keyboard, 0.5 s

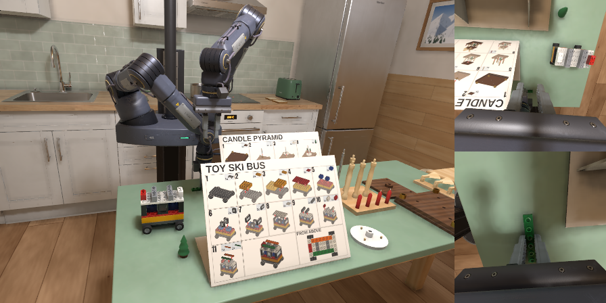R -66 525 999, -1 100 0, 34 0 -94, 15. L -37 246 828, 0 100 1, -96 0 -27, 23. Base. Camera 1298, 2 34 94, 100 -6 0

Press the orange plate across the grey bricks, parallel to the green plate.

R> r24 x14
